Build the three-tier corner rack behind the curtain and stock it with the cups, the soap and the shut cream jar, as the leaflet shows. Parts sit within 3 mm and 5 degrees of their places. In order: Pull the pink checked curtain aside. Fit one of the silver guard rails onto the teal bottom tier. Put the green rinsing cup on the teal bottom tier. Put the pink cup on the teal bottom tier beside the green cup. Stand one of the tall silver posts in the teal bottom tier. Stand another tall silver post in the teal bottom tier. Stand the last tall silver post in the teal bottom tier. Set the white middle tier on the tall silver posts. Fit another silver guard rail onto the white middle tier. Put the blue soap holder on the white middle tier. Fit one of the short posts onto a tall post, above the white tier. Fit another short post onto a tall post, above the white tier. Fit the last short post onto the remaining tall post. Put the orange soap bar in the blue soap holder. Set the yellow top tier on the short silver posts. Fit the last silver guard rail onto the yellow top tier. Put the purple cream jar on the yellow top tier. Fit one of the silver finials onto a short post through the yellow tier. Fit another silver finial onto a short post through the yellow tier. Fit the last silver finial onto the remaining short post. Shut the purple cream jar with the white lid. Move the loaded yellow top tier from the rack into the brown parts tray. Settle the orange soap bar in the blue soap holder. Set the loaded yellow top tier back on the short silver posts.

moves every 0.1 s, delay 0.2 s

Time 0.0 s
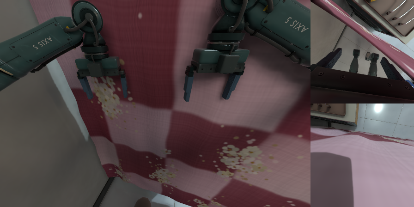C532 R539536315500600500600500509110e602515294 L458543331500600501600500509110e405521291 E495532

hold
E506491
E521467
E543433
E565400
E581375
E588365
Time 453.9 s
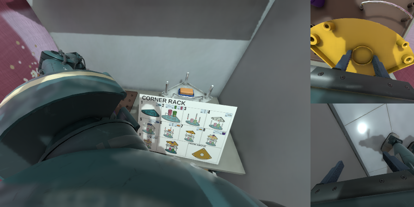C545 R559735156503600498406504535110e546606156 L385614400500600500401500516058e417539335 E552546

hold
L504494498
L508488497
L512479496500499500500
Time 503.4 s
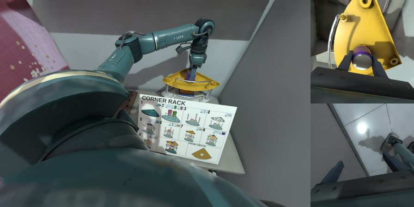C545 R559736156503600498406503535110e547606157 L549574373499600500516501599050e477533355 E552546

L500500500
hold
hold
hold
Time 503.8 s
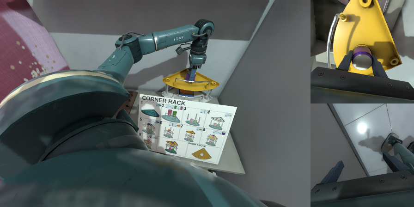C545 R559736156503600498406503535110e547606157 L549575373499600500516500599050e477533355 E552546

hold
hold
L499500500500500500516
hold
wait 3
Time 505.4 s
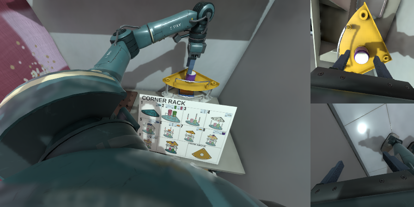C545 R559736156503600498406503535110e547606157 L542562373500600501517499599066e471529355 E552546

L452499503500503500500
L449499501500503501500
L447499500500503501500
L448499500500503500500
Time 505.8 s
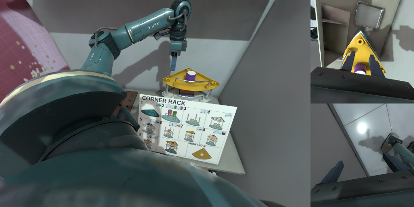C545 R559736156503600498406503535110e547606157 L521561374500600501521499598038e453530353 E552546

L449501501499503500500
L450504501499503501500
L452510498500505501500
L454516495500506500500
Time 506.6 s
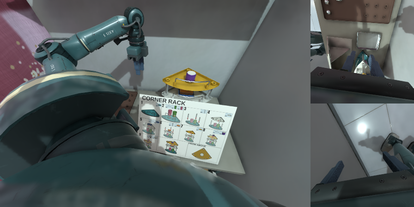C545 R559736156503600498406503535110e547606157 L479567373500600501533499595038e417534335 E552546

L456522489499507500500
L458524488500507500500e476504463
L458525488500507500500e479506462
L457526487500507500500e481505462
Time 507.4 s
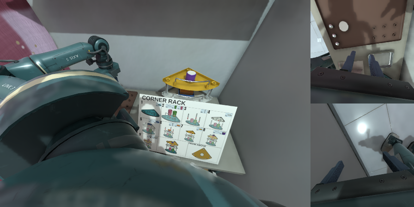C545 R559735156503600498406503535110e547606156 L442588363500600501552500586038e396537304 E552546

L475529469500510501500e493503460
L477530468500510500500e496503461
L478529468500510500500e497494463
L478528468500509500500e499471473
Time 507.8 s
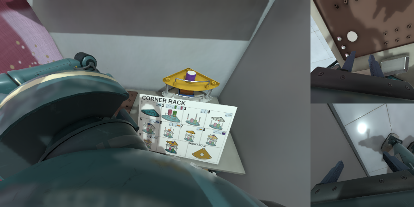C545 R559735156503600498406503534110e547606156 L429600352499600501563500577038e392539287 E552546

L478529468499509500500e503445488
Re501500502 L479530468500510500500e506443501
L484535473500508500500e506461514
L490540481500505500500e505480528
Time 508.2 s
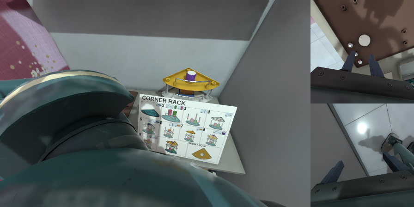C545 R559735156503600498406503535110e546606156 L420612338500600500574500568038e392527276 E552546

L495538489e504492534
L498529494500501500500e504498529
L499516497e502500518
L500506499
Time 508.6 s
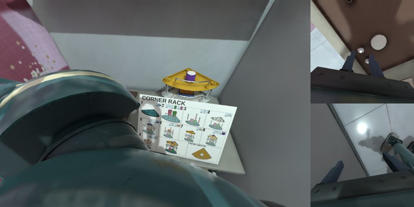C545 R559736156503600498406503535110e547606157 L415628329500600500579500561038e394517286 E552546

hold
hold
hold
L499505499e501501505
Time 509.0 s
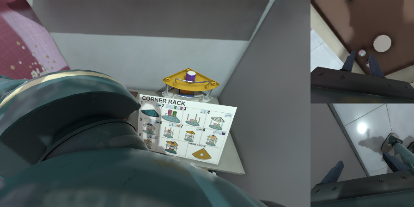C545 R559736156503600498406503535110e547606157 L415633329500600500579500561038e395517290 E552546

L499511499e502502511
L499513499e502503515
L500512499e502503514
L500507500e502502508
Re498500497 Le501501503
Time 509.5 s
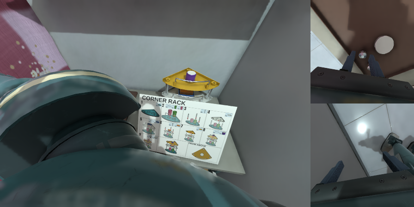C545 R559736156503600498406503535110e547606157 L414636328500600500580500561038e395518294 E552546

hold
hold
hold
L500500500500500500462
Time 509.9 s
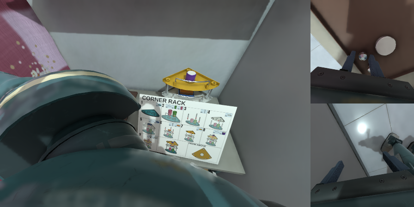C545 R559736156503600498406503535110e547606157 L414638328500600500579500561038e396518297 E552546

hold
hold
hold
hold
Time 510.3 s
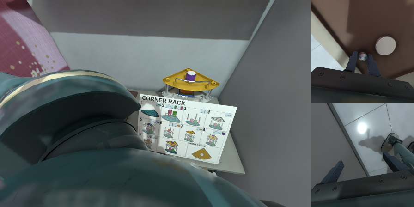C545 R559736156503600498406503535110e547606157 L414638328500600500579500561023e396518296 E552546

hold
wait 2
L501491500
L502480501e504481497
L504470506500501500500e508472499
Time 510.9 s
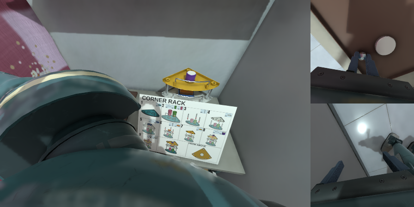C545 R559736156503600498406503535110e547606157 L414638328500600500579500561020e396518296 E552546

L508465513500502500500
L514465522500502500500
L517467529500503500500
L519469531500503500500
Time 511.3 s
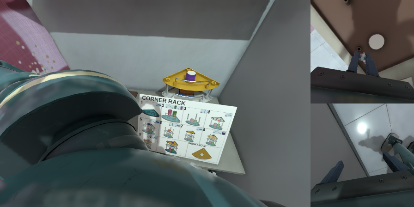C545 R559735156503600498406503535110e547606157 L417624332499600500580500559020e398508295 E552546

L518470530500503500500
L516472530e501501505
L515474530500502500500
L519475530500503500500
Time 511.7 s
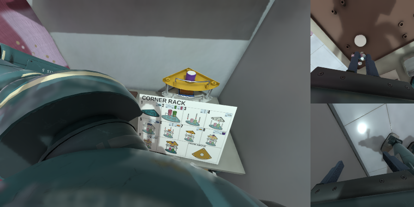C545 R559735156503600498406503535110e547606157 L424611345499600500583501556020e400505297 E552546

L523476530500504500500
L527479528501505500500
L530483525500505499500
L534485524500506500500
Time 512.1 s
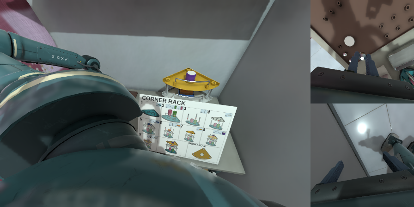C545 R559735156503600498406503535110e547606157 L433601357499600500585501552020e401506302 E552546

L537485524500506500500e507513527
L537485524500506500500e508516527
L535485525500506500500
L535486524500506500500
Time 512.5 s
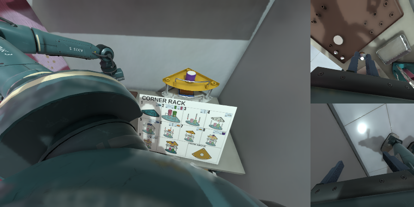C545 R559736156503600498406503534110e547606157 L448594367499600500589500545020e404510312 E552546

L535487523501506500500
L529489518501505500500
L520491512500504500500
L510495506
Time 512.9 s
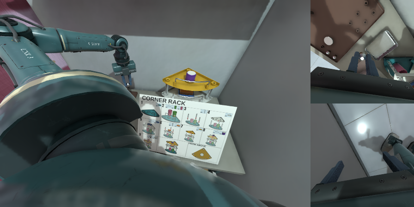C545 R559736156503600498406503535110e547606157 L462588377499600501593500537020e410517324 E552546

hold
L501500500
L500500500
hold
Le498506500
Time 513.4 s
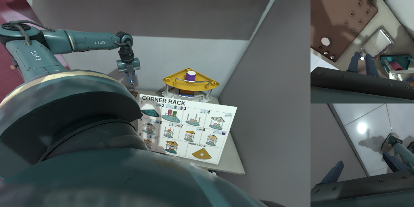C545 R559736156503600498406503535110e547606157 L466586380499600501594500534020e413520329 E552546

Le497512500
Le497513500
L500500500500500500500e498512500
Le498511500
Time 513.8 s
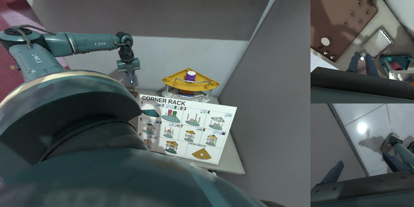C545 R559736156503600498406504534110e547606157 L466586380499600501594500534020e412523329 E552546

L500500500e499511500
Le499511501
hold
hold
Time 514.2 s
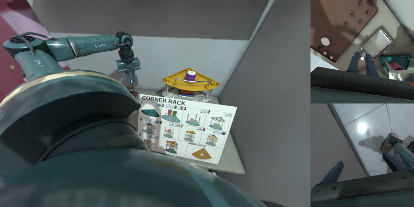C545 R559735156503600498406503534110e547606157 L466586380500600501594500534020e412527329 E552546

hold
L509494503500501500500
L518488506500503500500
L527482510500505500500
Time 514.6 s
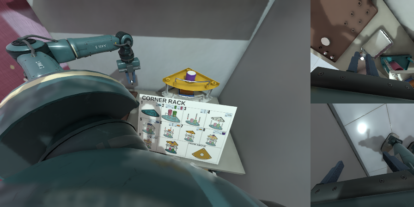C545 R559735156503600498406503535110e547606157 L466586380499600501594500534020e411529329 E552546

L533479513500506500500
L537476516500506500500
L538476516500506500500
L537478514500506500500
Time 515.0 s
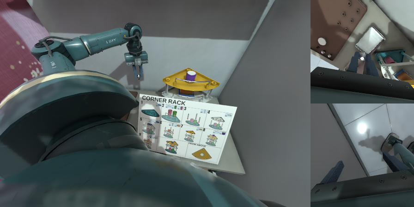C545 R559735156503600498406503535110e547606157 L478578384500600500596500527020e419532337 E552546

L537481512500507500500
L539483510501507500500e538501518
L542485508501506500500
L544487507500506500500
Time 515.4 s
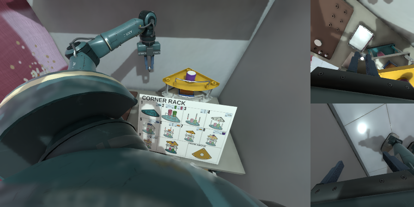C545 R559735156503600498406503535110e547606157 L494569390500600500598500518020e435536347 E552546

L546490508500506500500
L546492509501506500500
L545495509501506500500e545491506
L545498507500505500500e542488503
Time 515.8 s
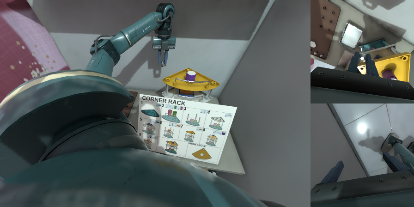C545 R559736156503600498406503535110e547606157 L513564393500600500600500509020e454536353 E552546

L545500505500504499500
L546502504501504499500
L547502503501504500500
L548501503501503500500
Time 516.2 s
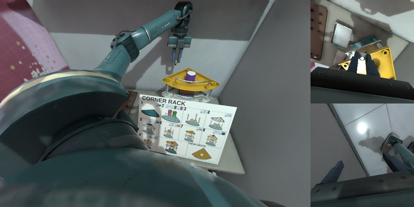C545 R559736156503600498406503535110e547606157 L532563396500600500600500502020e473532355 E552546

L544501503501503500500
L528507502
L511513501
L501511502500500499500
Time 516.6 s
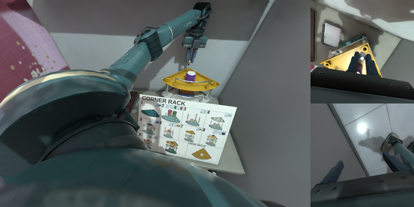C545 R559736156503600498406503535110e547606158 L551564397499600500600501497020e495528350 E552546

hold
hold
hold
L499506499
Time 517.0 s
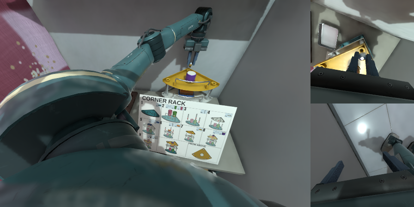C545 R559736156503600498406503535110e547606157 L552568397500600501600500497020e498529349 E552546

L498511499
L498509499
hold
hold
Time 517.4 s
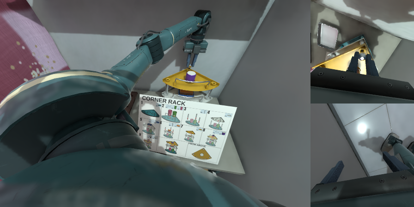C545 R559736156503600498406503535110e547606157 L552570397500600501600500497020e496531350 E552546

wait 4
L500500501
L500502501
L501503501
L500503501
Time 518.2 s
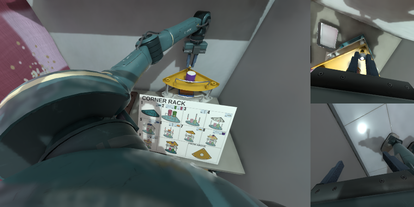C545 R559736156503600498406503535110e547606157 L552571397500600501600500497020e496531350 E552546

L500502501
L499503500
L499503499
L500503499
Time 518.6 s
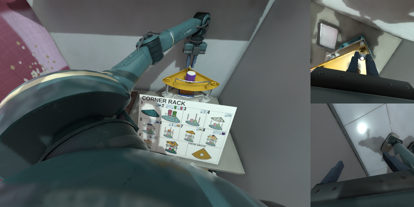C545 R559736156503600498406503535110e547606157 L552572397500600501600500497020e496532350 E552546

L500503500
L501503500
L501503500
L500503499
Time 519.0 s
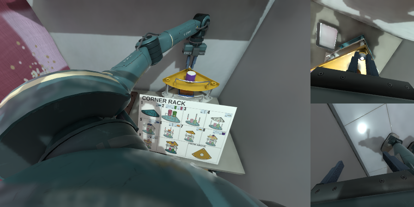C545 R559736156503600498406503535110e547606157 L552573397500600501600500497020e496533350 E552546

L500503499
L500503500
L500503500
L500503499
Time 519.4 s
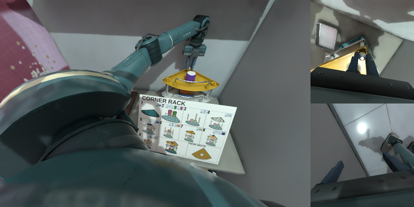C545 R559736156503600498406503535110e547606157 L552574397500600501600500497020e495533350 E552546

L500504500
L500505499
L500506499
L500507500
L500509500
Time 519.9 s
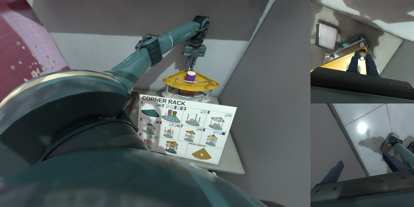C545 R559736156503600498406503535110e548606158 L552575397500600501600500497020e495533350 E552546

L500510500
L500512500
L501513501
L501514501
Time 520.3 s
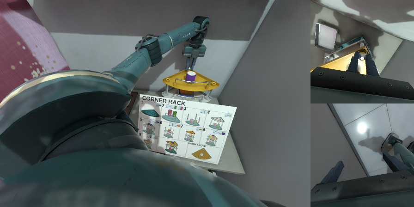C545 R559736156503600498406503535110e548607158 L552575398500600501600500497020e495534351 E552546

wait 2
L500508501
L500503501
L500502501
hold
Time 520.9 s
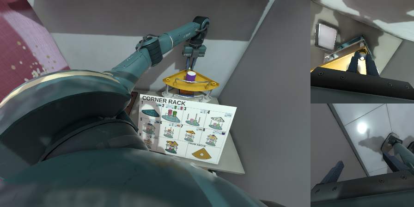C545 R559736156503600499406503535110e548607158 L552575398500600501600500497020e496534351 E552546

hold
L501502501500500500518
hold
L500502500
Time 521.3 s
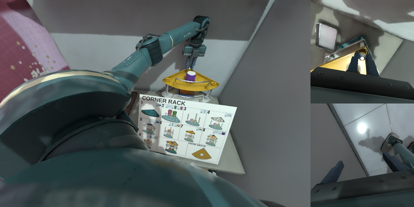C545 R559736156503600498406503535110e547606158 L552575397500600501600500497020e496533350 E552546

hold
hold
hold
hold
